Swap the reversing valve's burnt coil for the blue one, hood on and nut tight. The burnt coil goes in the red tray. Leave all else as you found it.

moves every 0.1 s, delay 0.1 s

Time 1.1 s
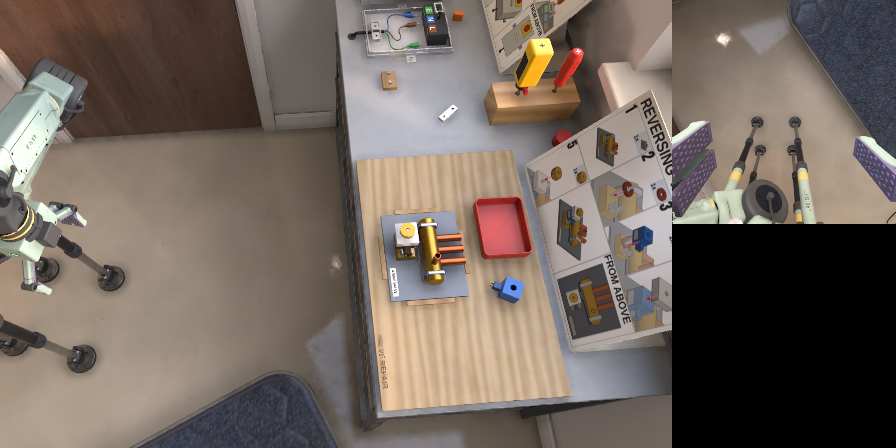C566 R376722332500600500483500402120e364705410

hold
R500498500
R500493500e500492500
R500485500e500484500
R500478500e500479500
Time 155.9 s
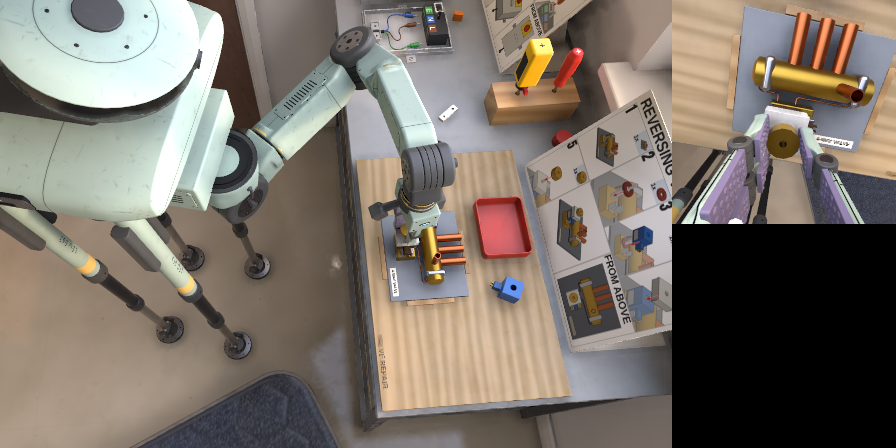C566 R534736352501600501529501404027e510707433

R500500500499484500500
R500500500499486500500
R500500500499491500500
hold
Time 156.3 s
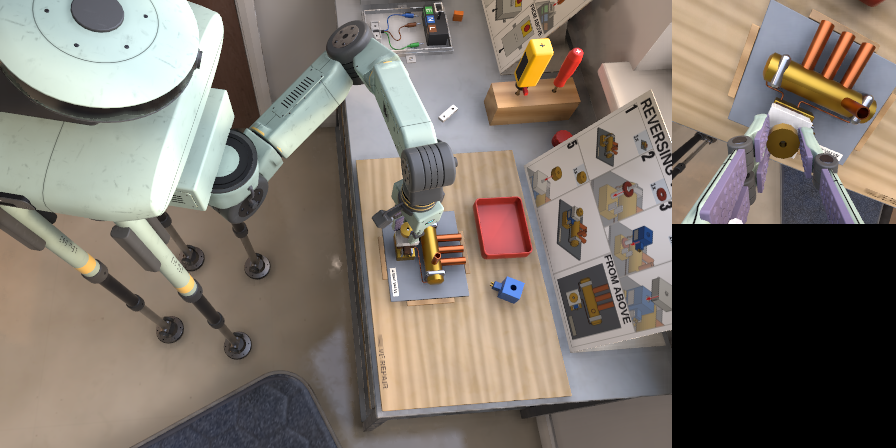C566 R534736352501600501550500413027e508705433

hold
R500500500500497499500
R500500500499486499500
R500500500499475499500
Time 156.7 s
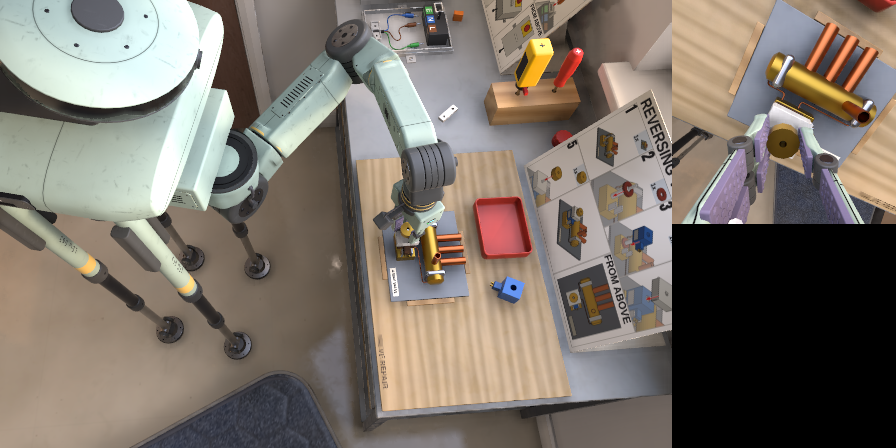C566 R534736352501600501554500416027e508704433

R500500500499469500500
R500500500499468500500
R500500500499468499500
R500500500499468499500
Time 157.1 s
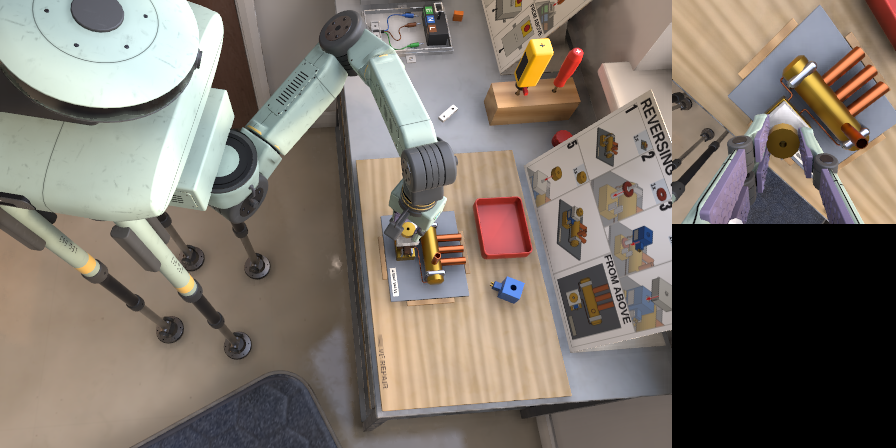C566 R534736352501600501582500443027e505699434

R500500500499468499500
R500500500499468499500
R500500500499468499500
R500500500499468499500
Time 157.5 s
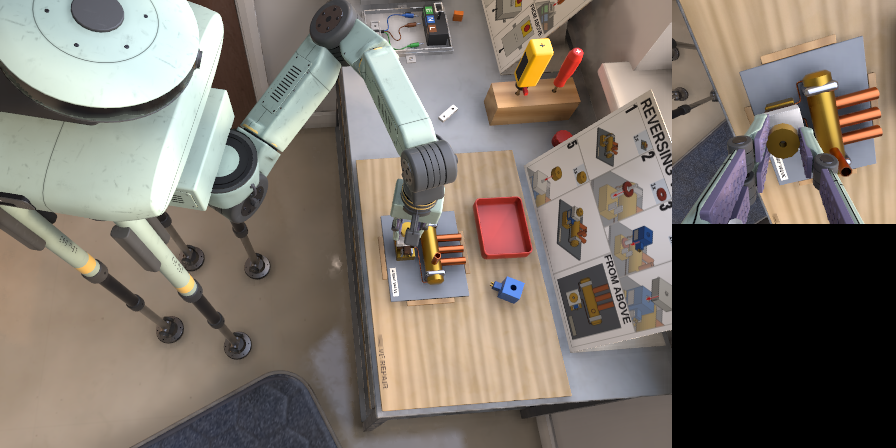C566 R534736352501600501599499486027e500692434

R500500500500468499500
R500500500500470499500
R500500500500482499500
hold
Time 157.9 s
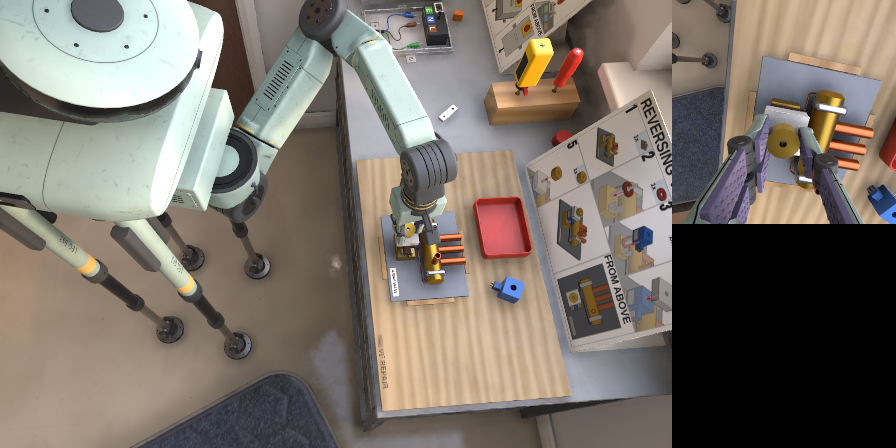C566 R534736352501600500595499532027e496685434

hold
R500500500500500500500
hold
R500499500e503504501
hold
